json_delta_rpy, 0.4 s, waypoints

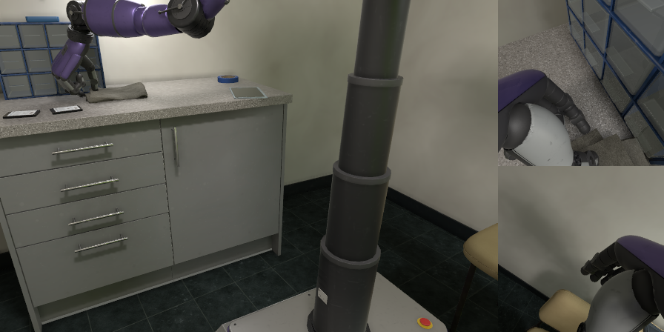R 660 78 1328, 0 0 -100, 100 0 0, 168, tips 26 -19 216, 37 182 218, 7 183 219, -22 184 213, -49 181 180. L -578 1029 943, 38 37 -85, 92 -8 38, 17, tips 26 -51 218, 34 -112 219, 5 -76 130, -17 -70 116, -37 -69 104. Camera -663 -636 1231, 43 82 -39, 89 -46 0

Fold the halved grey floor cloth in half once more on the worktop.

{"right": {"position": {"x": 0.4, "y": -0.2, "z": -0.2}}, "left": {"position": {"x": 3.5, "y": -1.5, "z": -2.4}, "rotation": {"roll": 0.2, "pitch": -3.1, "yaw": -0.5}, "grip": 0.08, "thumb": {"thumb_x": 0.1, "thumb_y": -5.3, "thumb_z": 0.0}, "index": {"index_x": -5.5, "index_y": 0.0, "index_z": -0.1}, "middle": {"middle_x": 3.1, "middle_y": -0.4, "middle_z": -0.1}, "ring": {"ring_x": -0.3, "ring_y": -0.2, "ring_z": 0.4}, "little": {"little_x": 0.0, "little_y": 0.0, "little_z": -0.1}}}
